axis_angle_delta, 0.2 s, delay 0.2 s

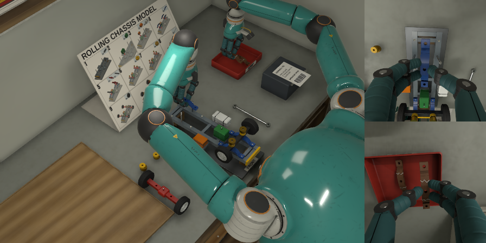R 611 -378 80, 0 0 -100, -5 100 0, 8, tips 0 -12 145, 12 13 146, -12 13 146. L 532 -38 145, 0 0 -100, 6 -100 0, 8, tips 0 12 145, 12 -14 146, -12 -13 146. Base. Camera -257 808 1315, 46 -49 -74, -73 -68 -1

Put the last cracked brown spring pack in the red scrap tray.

right position: 0.3 -1.1 -3.8; rotation: -0.29 -0.88 0.38 0.2; gripper: 0.0; thumb: 0.0 2.2 -1.1; index: 0.0 -1.7 -0.8; middle: 0.0 -1.6 -0.8
left position: -0.1 -3.2 -0.5; rotation: -0.61 -0.65 -0.46 0.3; gripper: 0.0; thumb: 0.0 -2.0 -1.0; index: 0.0 1.8 -0.8; middle: 0.0 1.8 -0.7
base: 0.0 0.0 0.0
